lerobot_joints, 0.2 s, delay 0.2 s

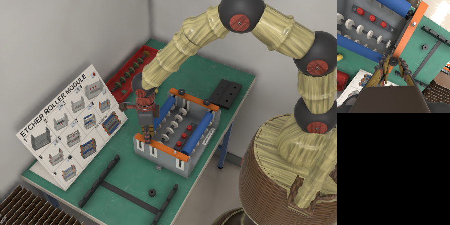R joints -15 17 38 91 0 34 166, 553 143 136, 0 0 -100, -49 87 0, 27. Torso joints 361. Base. Camera 95 818 1232, 31 -57 -76, -88 -48 0
{"j1.pos": -15.2, "j2.pos": 17.0, "j3.pos": 37.6, "j4.pos": 91.4, "j5.pos": -0.1, "j6.pos": 34.0, "j7.pos": 165.9, "grip.pos": 20, "t1.pos": 360.9, "forward.pos": 0.0, "left.pos": 0.0, "turn_left.pos": 0.0}

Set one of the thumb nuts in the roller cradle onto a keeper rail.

{"j1.pos": -15.3, "j2.pos": 16.3, "j3.pos": 37.4, "j4.pos": 91.8, "j5.pos": -0.1, "j6.pos": 34.3, "j7.pos": 165.8, "grip.pos": 14, "t1.pos": 360.9, "forward.pos": -0.1, "left.pos": 0.0, "turn_left.pos": 0.0}
